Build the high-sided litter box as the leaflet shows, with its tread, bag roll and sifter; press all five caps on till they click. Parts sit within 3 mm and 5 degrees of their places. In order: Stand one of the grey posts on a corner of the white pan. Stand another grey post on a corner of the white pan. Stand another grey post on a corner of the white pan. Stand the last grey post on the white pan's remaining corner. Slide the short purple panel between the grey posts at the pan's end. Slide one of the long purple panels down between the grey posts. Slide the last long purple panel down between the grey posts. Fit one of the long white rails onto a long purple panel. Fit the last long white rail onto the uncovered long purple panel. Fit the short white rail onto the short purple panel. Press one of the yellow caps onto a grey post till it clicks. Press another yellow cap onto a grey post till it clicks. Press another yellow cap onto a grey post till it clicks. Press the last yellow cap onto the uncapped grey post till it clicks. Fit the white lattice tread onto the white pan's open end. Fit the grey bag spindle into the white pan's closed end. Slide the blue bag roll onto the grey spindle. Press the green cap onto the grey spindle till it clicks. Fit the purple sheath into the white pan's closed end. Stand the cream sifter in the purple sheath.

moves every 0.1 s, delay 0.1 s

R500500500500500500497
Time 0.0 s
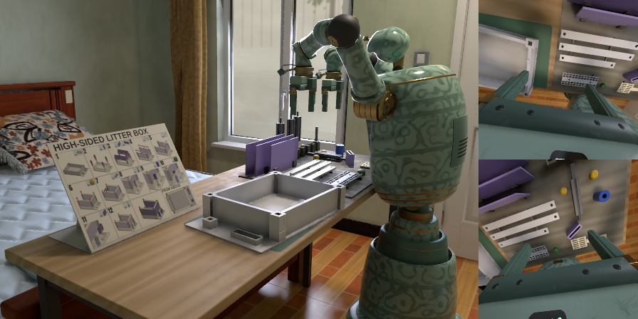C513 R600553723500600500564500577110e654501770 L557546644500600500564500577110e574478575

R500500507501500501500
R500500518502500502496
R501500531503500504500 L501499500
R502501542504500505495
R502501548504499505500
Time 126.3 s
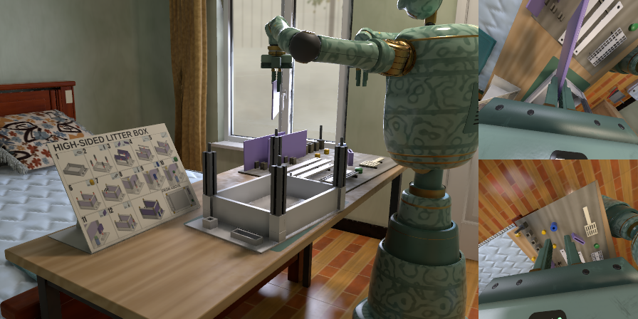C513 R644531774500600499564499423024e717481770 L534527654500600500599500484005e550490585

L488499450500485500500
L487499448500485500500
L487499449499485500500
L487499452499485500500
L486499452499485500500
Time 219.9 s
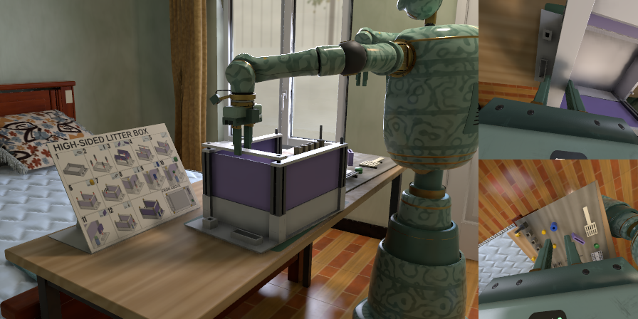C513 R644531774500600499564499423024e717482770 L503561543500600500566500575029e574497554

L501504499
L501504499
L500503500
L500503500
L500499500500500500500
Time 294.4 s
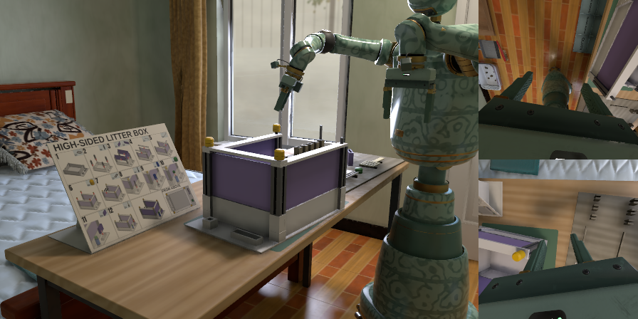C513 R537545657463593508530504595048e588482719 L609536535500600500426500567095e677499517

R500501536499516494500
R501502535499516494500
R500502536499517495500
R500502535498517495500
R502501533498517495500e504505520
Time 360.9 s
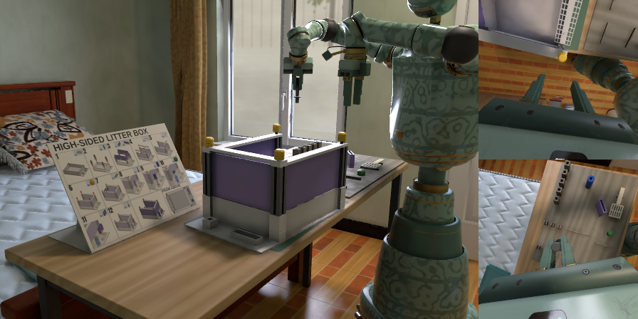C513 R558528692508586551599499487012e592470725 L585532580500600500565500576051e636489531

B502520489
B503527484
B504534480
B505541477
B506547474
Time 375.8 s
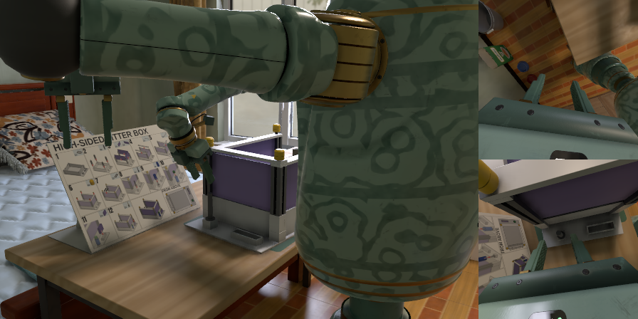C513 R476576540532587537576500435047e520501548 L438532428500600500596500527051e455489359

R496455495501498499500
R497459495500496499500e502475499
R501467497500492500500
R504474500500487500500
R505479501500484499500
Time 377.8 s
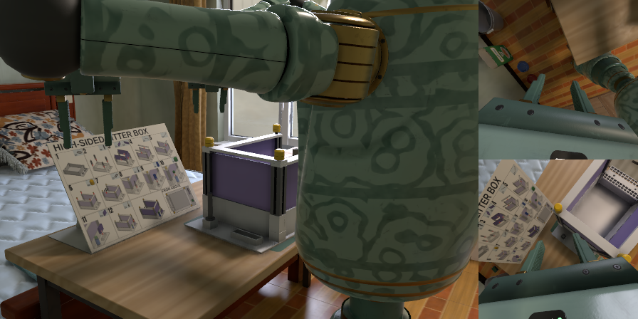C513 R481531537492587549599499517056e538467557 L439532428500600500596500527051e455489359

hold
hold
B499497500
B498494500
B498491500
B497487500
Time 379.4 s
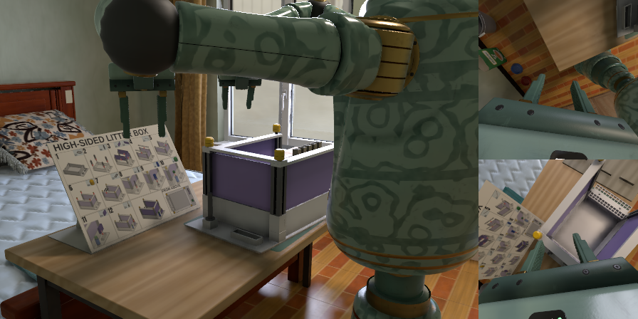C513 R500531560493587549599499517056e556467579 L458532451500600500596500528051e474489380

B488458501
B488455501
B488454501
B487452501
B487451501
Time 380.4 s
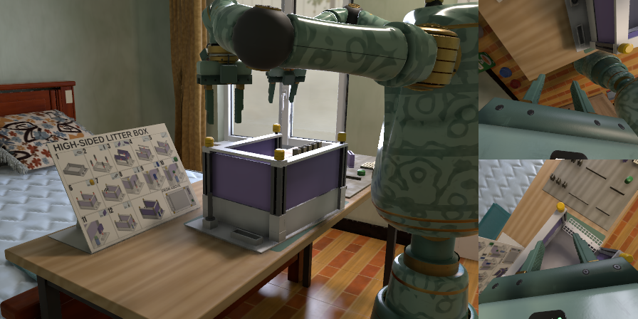C513 R535531601492587549598499518056e590467619 L494532492500600500596500529051e509489420

B485445502
B485445502
B485445501
B485444501
B485444501
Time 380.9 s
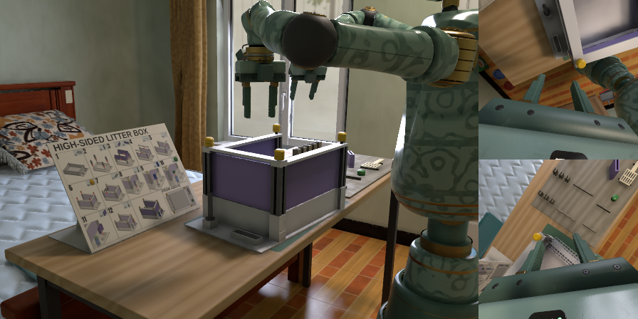C513 R555531625492587549598499518056e610467643 L514532516500600500596500529051e530489444

B485444501
B485445501
B486446502
B486447502
B486448501
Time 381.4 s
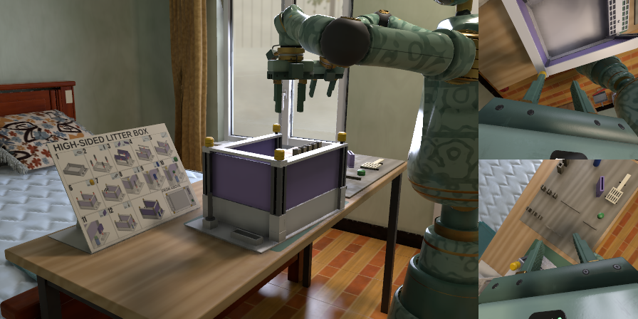C513 R574531649491587549598499519056e629467668 L535531539499600500595501530051e550489468

B486449501
B487451501
B487452501
B487454501
B488456501
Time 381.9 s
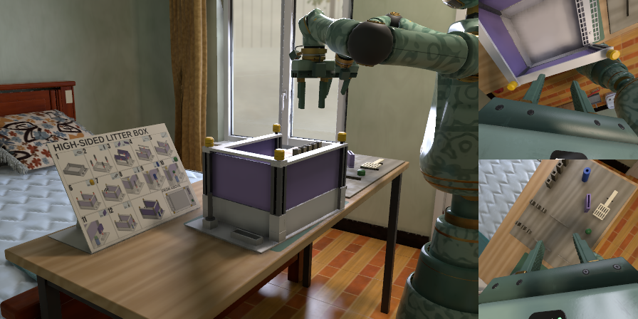C513 R590531668491587549598499519056e647467690 L551532559500600500595500530051e569489490

B489458501
B490460501
B490463501
B490465501
B491467501
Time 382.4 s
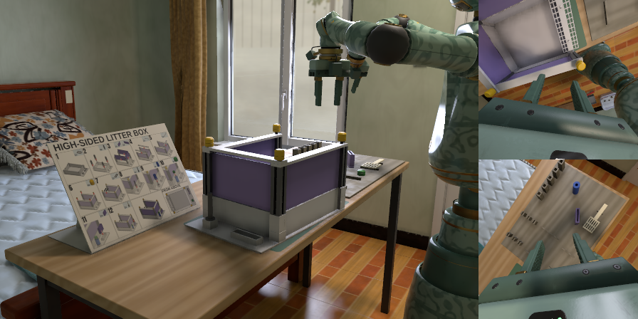C513 R604531687491587549598499520056e661467708 L566532577500600500595500530051e584489508

B492470500
B493473500
B494476501
B494479501
B495482500
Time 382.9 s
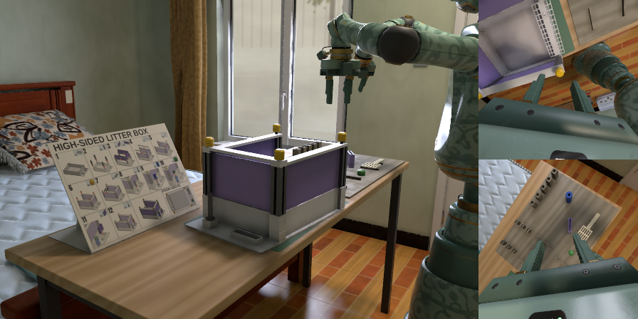C513 R615531700491587549598499520056e671467721 L577531590500600500595500531051e595489520

B496485500
B497488500
B498491500
B498494500
hold
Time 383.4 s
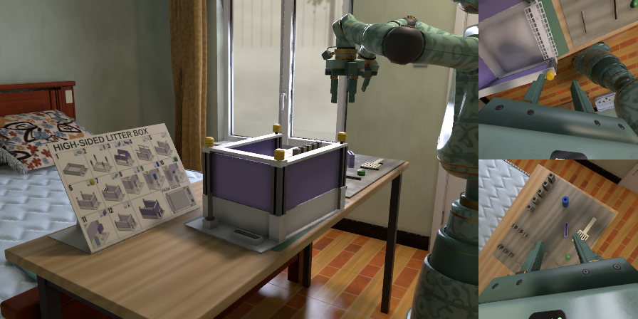C513 R620531706491587549598499520056e676467727 L582531596500600500595500531051e600489527

hold
hold
hold
hold
hold
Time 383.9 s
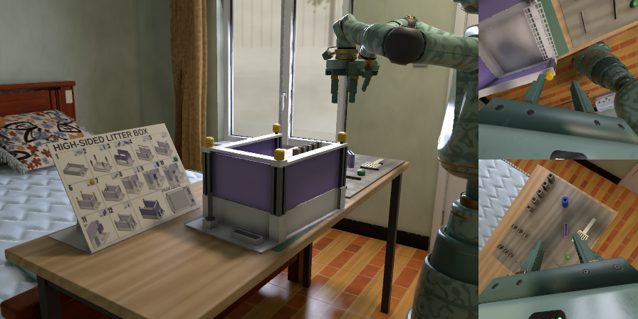C513 R620531706491587549598499520056e677467728 L582532596500600500595500531051e600489527

hold
R500505505500501500500 L506503509502500501500
R501512511500502500504 L513507520505500501500
R501518518500502500500 L522512532507501502500
R501521523500503500500 L527515539508501503500
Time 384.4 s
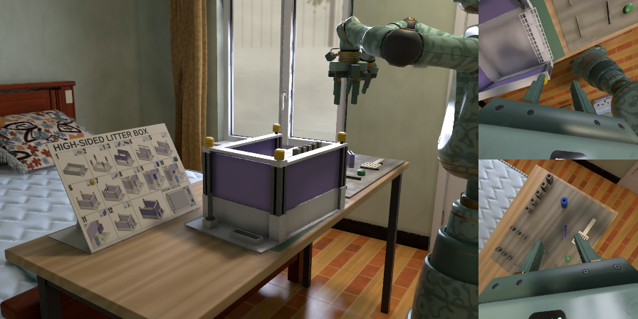C513 R620533708492587549598499518060e677469729 L584533600499600503595500531051e600490529

R500523524500503500500 L529515542509501503500
R499524523500503501500 L528513542510501502500
R499524522500503501500 L527513542510501502500
R499524523500503500500 L526514542510501503500
R499524523500503500500 L524516540510501503500e496521527
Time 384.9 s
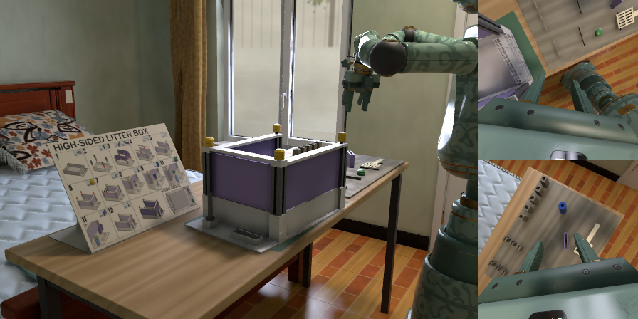C513 R620548722495587549599499512060e680477734 L601542625493598521596500529051e596497540

R499523523500504500500 L522518536509501502500e498525525
R500523522500504501500 L520524532508500502500
R501525520501503501500 L518529529508500502500
R501526519501503500500 L516534528507501502500
R501525519500503500500 L514537527506501502500
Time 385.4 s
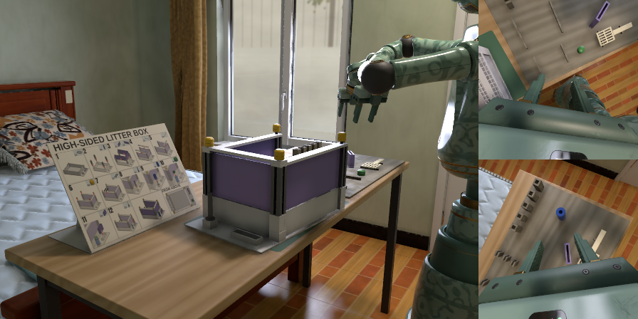C513 R620560733498587550600499506060e681486736 L611553642490593534596500528051e595510554

R502524519500503501500 L513538528506500502500
R503524520500503501500 L514537528506500502500
R504525520500503500500 L513538527506501502500
R504525519500504500500 L513540527507501502500
R503525518500504501500 L514539527507500502500
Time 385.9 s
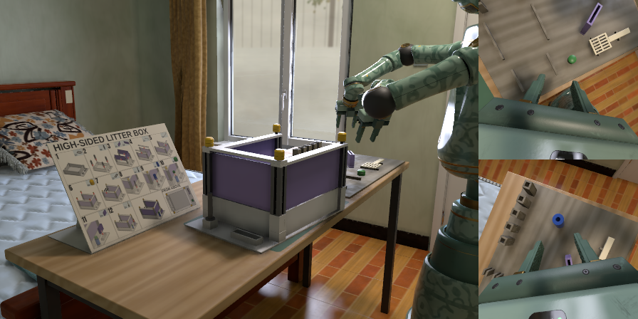C513 R621576745502587550600499499060e682495738 L619576659488588545596500527051e601528565

R502526518500503501500 L515537527506500502500
R502524517500503500500 L514533525505500503500
R502522514 L512530522505500502500
R501516510500502500500 L509523518504500501500
R500511508 L506516513503501501500
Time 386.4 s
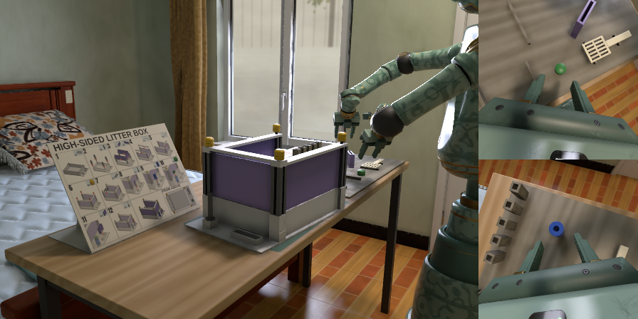C513 R622589755505587549600499493060e681503737 L627594673486583553596500527051e611543574

R500505504 L502509506
R500502501
hold
hold
R500503502 L499503502
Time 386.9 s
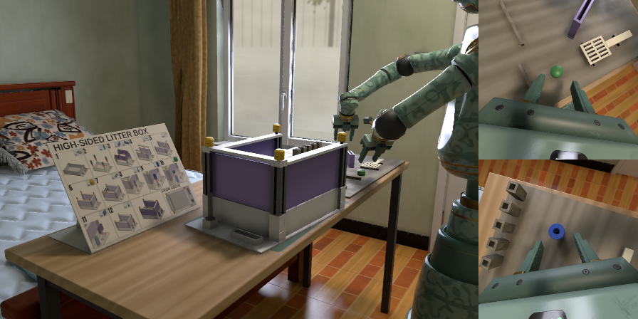C513 R622592756505587549600499492060e681506736 L628598675485582555597500526051e614546576

R500508504 L498507505
R500512505 L497511506
R500514506501500501503 L496513507500499501500
R499515508 L497513508
R499516509500500500495 L498513508501500500503
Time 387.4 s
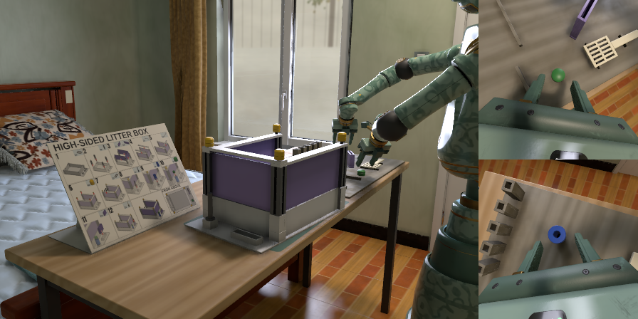C513 R622598759505586550600500492063e680509735 L626603679484582555596501526051e616547579

R499515508 L497513509
R499515507500500501495 L497513510
R500514507 L498511509500500501495
R501512508 L499510508500500501494
R501508506 L499508505
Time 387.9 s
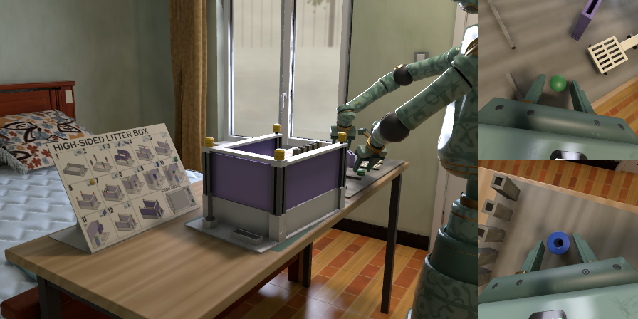C513 R622606764505587550600500491056e678516732 L625610684484582556596501526048e619549584

R501505503 L499505503
R500502501 L500503502
hold
hold
hold
R502499499500500500496 L500499499500500500496
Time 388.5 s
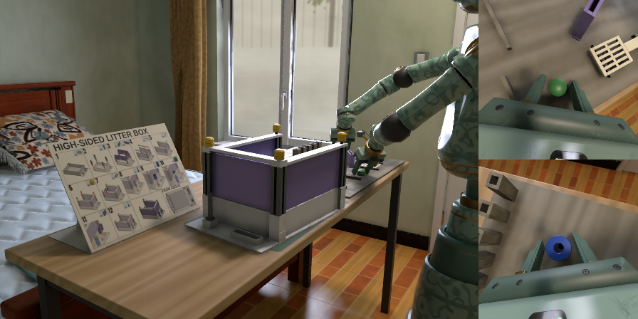C513 R621608765504587550600500492056e678518731 L624613685484582556596501526048e621549586

R503499499500500500460 L500499499500500500460
R502500499500500500460 L500499500500500500460
R500500500500500500490 L500499500500500500490
R500500500500500500490 L500499500500500500490
R500500500500500500490 L500500500500500500490
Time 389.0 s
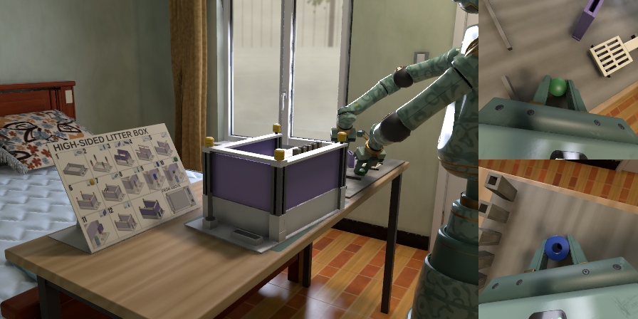C513 R622608765504587550600500491036e678518732 L624612685484582556596501526031e621549586

hold
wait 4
R501491499 L500487499e493495498
R501480499 L499474497e487490496
R501469500 L496464493500501500500
R500462499 L493458488500502500500
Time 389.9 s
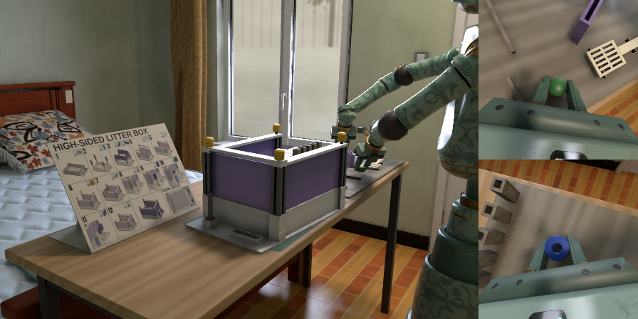C513 R622604765504587550600500492036e680515734 L624607685484582556596501526031e618547585

R499460496500501500500 L491455482500503500500
R499461492500502499500 L490457478500504500500
R499463485500503499500 L488459476499505500500
R500466479500504500500 L486461475499505499500e478472475
R500468475500505500500 L486460474500505499500e479470474
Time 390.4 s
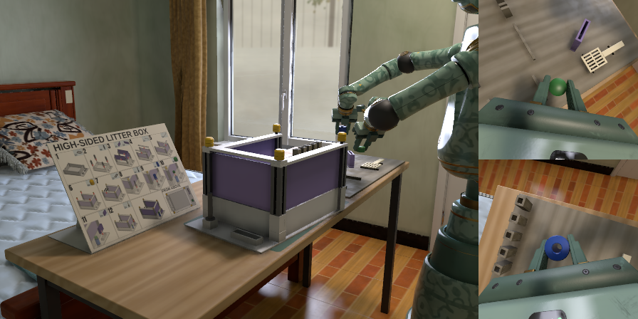C513 R622584761505587550599500489036e683501738 L619584675488582557598501520031e607537574

R499469473500506499500 L488459474500505500500
R499470472500506499500 L488459474500505500500
R499471471500505500500 L486459473500506500500
R499470471500505500500 L485461471499506500500
R498468472500506499500e492484493 L483463469499505500500
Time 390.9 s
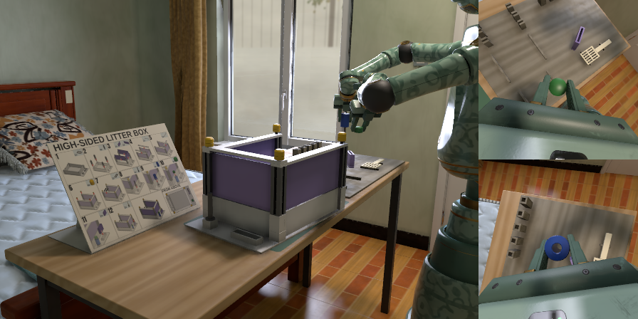C513 R621569748509587549598500481036e681491737 L613564662493581558599501512031e598522559

R498470472500506499500 L480469466500505500500
R498473471500505500500 L478475464500505500500
R498474468500505500500 L476474462500505500500
R498476468500505499500 L476475462500505499500
R498477467500504499500 L476479460500505499500
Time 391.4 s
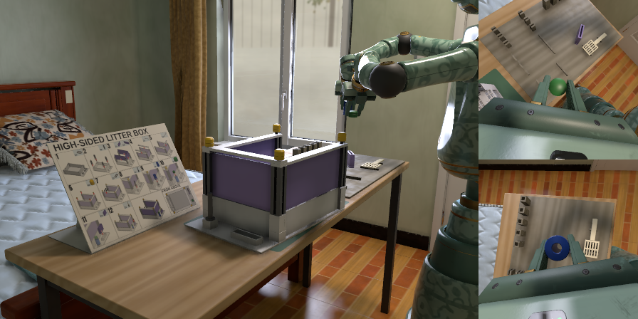C513 R620551731514586548596500471036e675482732 L601546642499582558600501501031e597510538

R499477466500504500500 L476484459500504500500
R500478465499504500500 L478489457500504500500
R499479466499504500500 L480494457499504500500
R499480469500504500500 L481497460499504500500
R498482473500503500500 L483498464500503500500
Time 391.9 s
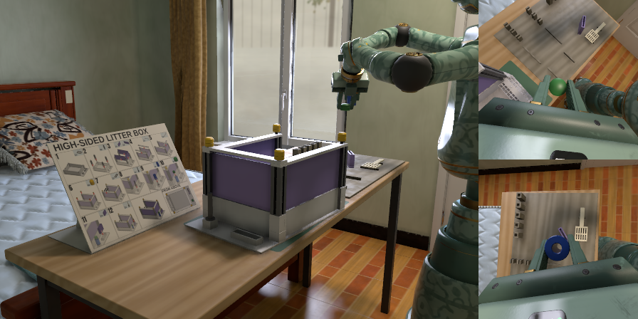C513 R619540714518587547593500464036e669474724 L589538622504581558600500493031e605505519

R498486478500503500500 L486499471500502500500
R498491484 L490499480
R499496492 L495499490500501500500
hold
hold
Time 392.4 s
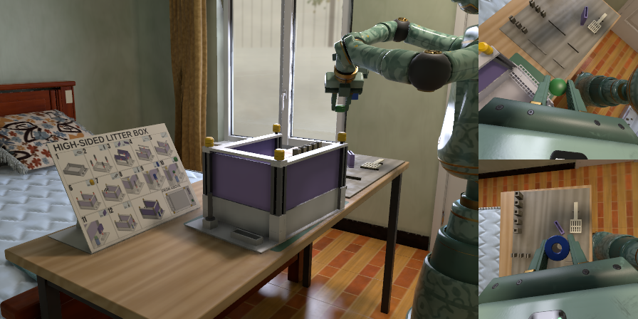C513 R618533701520586546591500460036e664470717 L582538606506581558599500489031e610504510

hold
hold
B500502500
B501506499
R500499499 B503511499
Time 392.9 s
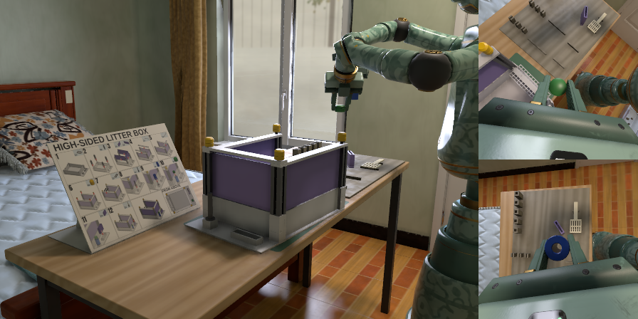C513 R618533701520587546592500460036e664470717 L581537606506582557599501488031e610504510

B504515499
B504519498
B505524498
B506528497
B506532497
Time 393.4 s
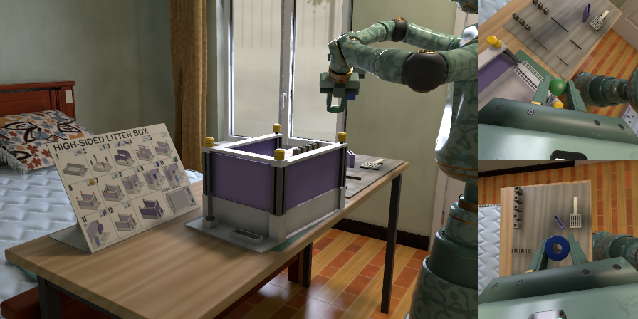C513 R613533694521587546591500459036e659470710 L576537599507582557599501488031e604504503

B507535497
B509539496
B509542496
B510546496
B511549496
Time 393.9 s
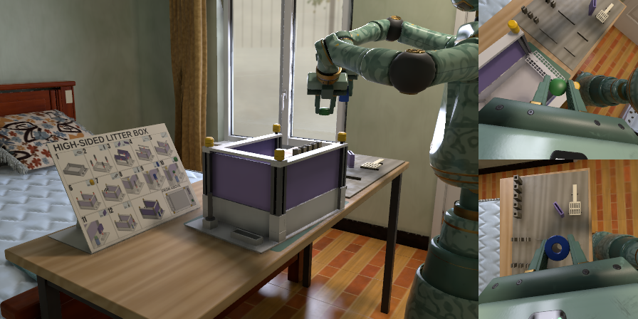C513 R602533679521587545591500458036e648470694 L564537584507582557599501487031e590504488

B511552495
B512555495
B513557495
B513558494
B513561494
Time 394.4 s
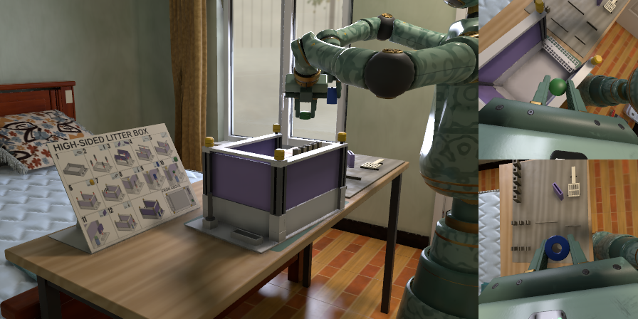C513 R585533656522587545590500456036e632470671 L545538562508582557599500485031e571504466

B513563494
B513563494
B514566494
B514565494
B515565494
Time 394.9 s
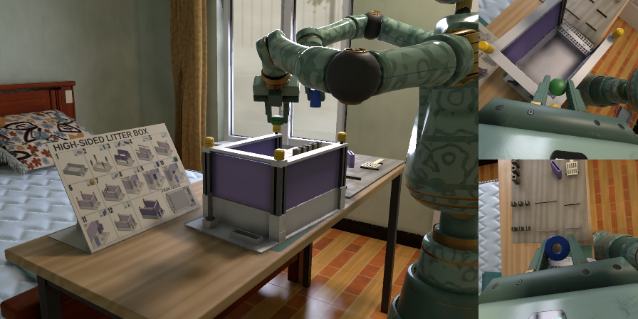C513 R567533633523587545589500454036e613470643 L526537540510582557598501483031e546504440

B515566494
B514566494
B514565494
B514566494
B513563494
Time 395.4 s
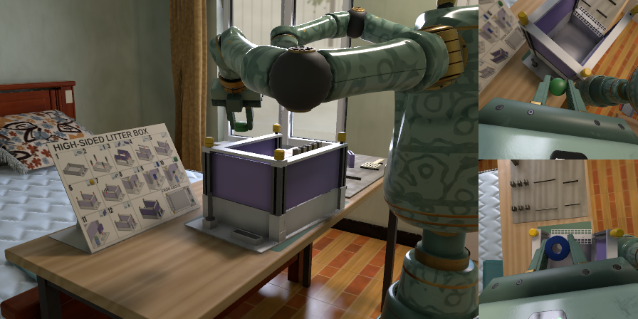C513 R544533604524587544588500452036e591470616 L500537512511582557598501480031e520504414

B514562494
B513560495
B512558495
B512556495
B512554495
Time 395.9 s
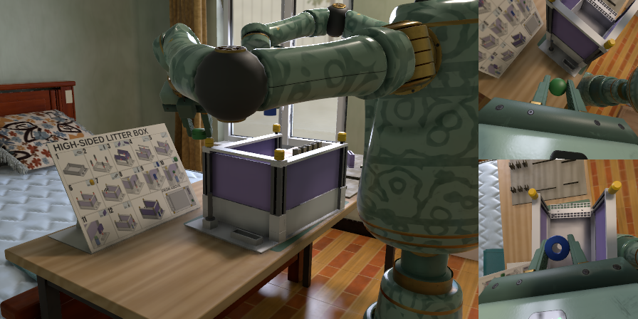C513 R523533579525586543587500450036e571470590 L477538488512582557598500478031e496504390

B511551495
B511549495
B510545496
B509542496
B508538497
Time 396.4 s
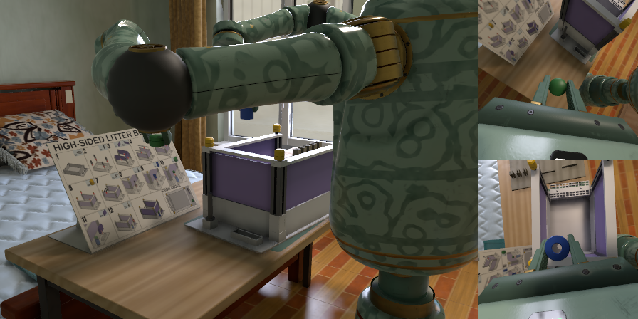C513 R506533560526586543586500449036e554470570 L458538469513582556597500476031e475504371

B507534497
B507531497
B506527497
B505522498
B504518499
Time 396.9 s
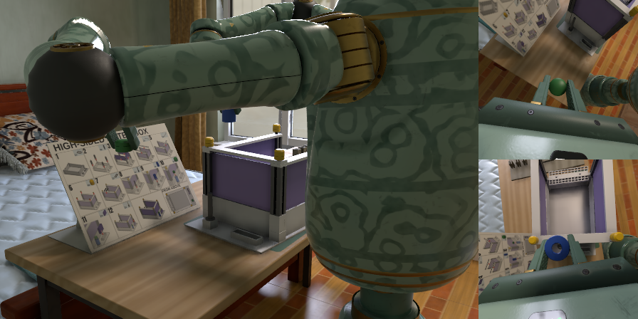C513 R494533547526586543585500448036e543470556 L445538457514581556597500475031e461504359

B503513499
B502509499
B501505499
hold
hold
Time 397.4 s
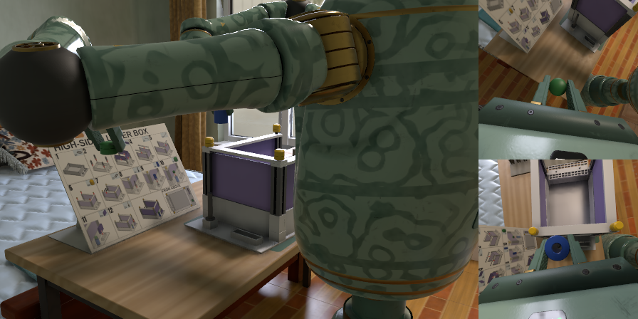C513 R490533542527586543585500447036e538470552 L441538453514581556597500475031e456504354

hold
hold
hold
R494507499
R487515498
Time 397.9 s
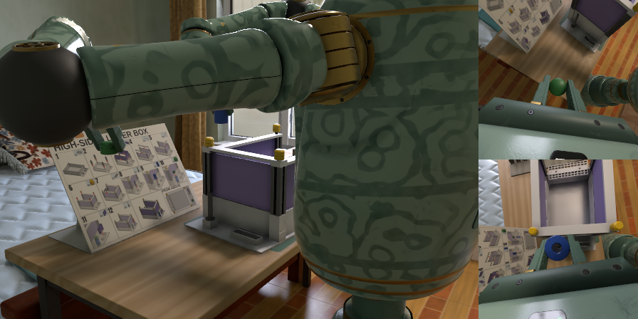C513 R490533542527587543585500447036e538470552 L441538453514582556597500475031e456504354

R481523496
R477528495
R482533497
R489536500
R494538504
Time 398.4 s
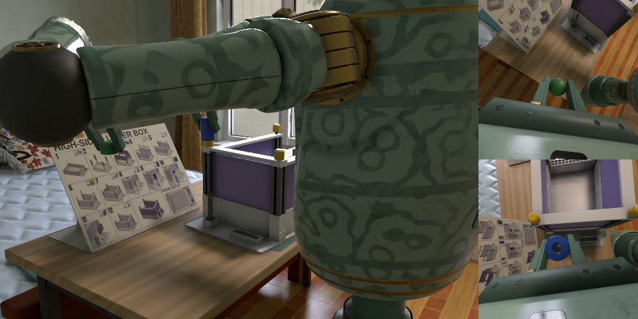C513 R481544541527586542585499447036e529480546 L441538453514582556597500475031e456504354

R498538507
R501539509
R503538510
R505534508e503526505
R506531506
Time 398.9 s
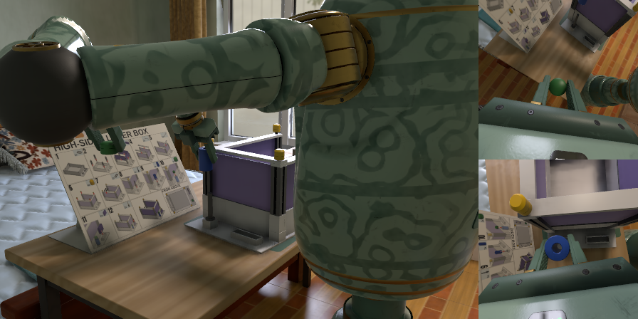C513 R479565544527586543585500447036e527494547 L441538453514582556597500475031e456504354

R505525504
R503518502
R502509500
hold
hold
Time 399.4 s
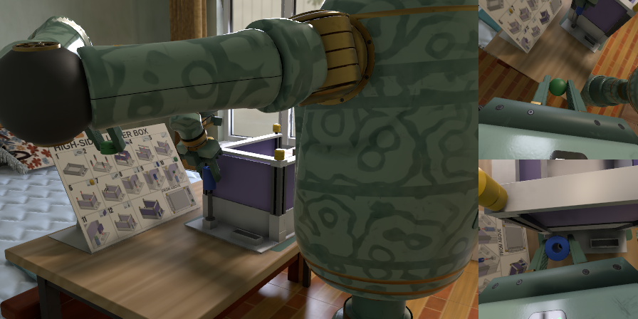C513 R481580547527586543585500447036e528502548 L441538453514582556597500475031e456504354

hold
R500500500
R501502499
R501504499
R500505500
R500505500
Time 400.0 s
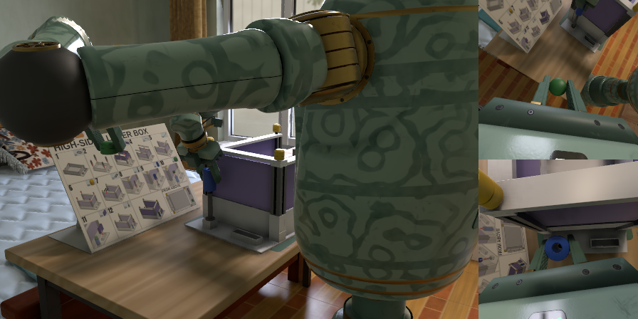C513 R481581547526587543585500447036e528503548 L441538453514582556597500475031e456504354

R501505500
R501505500
R501505500
R500505500
R500505500
